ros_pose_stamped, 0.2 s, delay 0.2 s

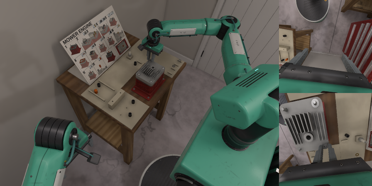R 553 -364 147, 0 0 -100, 100 0 0, 17. L 420 298 329, 0 0 -100, 0 100 0, 110. Base. Camera 181 337 971, 29 -47 -83, -82 -58 4
right_pose: {position: {x: 0.5529, y: -0.3638, z: 0.1473}, orientation: {x: -0.705, y: -0.709, z: -0.001, w: 0.001}}
right_gripper: {position: 0.0171}
left_pose: {position: {x: 0.4200, y: 0.2978, z: 0.3294}, orientation: {x: 0.000, y: -1.000, z: -0.001, w: 0.001}}
left_gripper: {position: 0.1100}
base: {forward: 0.0000, left: 0.0000, turn_left: 0.000}

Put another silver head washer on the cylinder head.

right_pose: {position: {x: 0.5538, y: -0.3639, z: 0.1429}, orientation: {x: -0.705, y: -0.709, z: -0.001, w: 0.001}}
right_gripper: {position: 0.0000}
left_pose: {position: {x: 0.4199, y: 0.2979, z: 0.3294}, orientation: {x: 0.000, y: -1.000, z: 0.000, w: 0.000}}
base: {forward: 0.0001, left: 0.0000, turn_left: 0.000}
